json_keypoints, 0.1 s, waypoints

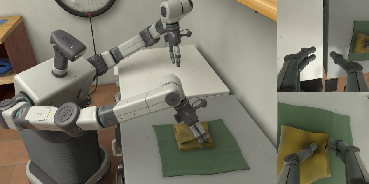R 878 111 892, 50 14 -85, 68 -68 29, 30, tips 0 -25 145, 12 21 146, -12 23 146. L 621 360 1030, 20 -5 -98, 66 -73 17, 36, tips 0 27 145, 12 -26 147, -12 -26 147. Camera 1121 -531 1559, -53 63 -57, 79 61 -5
{"right": {"points": [817.9, 94.0, 994.4, 861.0, 127.9, 884.8, 895.0, 93.9, 899.1], "thumb": [0.0, -24.8, 145.0], "index": [11.5, 21.3, 146.3], "middle": [-11.5, 23.4, 146.2]}, "left": {"points": [597.4, 365.8, 1147.6, 640.1, 339.7, 1034.9, 602.9, 380.9, 1025.4], "thumb": [0.0, 27.2, 145.3], "index": [11.5, -26.2, 146.5], "middle": [-11.5, -26.3, 146.8]}}

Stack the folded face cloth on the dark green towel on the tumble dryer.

{"right": {"points": [820.5, 90.8, 998.1, 860.9, 127.2, 887.1, 901.6, 86.8, 904.8], "thumb": [0.0, -32.3, 145.6], "index": [11.5, 25.2, 146.8], "middle": [-11.5, 25.7, 146.2]}, "left": {"points": [596.3, 366.1, 1147.9, 639.3, 340.0, 1035.4, 602.2, 381.1, 1025.7], "thumb": [0.0, 27.3, 145.3], "index": [11.5, -26.3, 146.5], "middle": [-11.5, -26.4, 146.8]}}
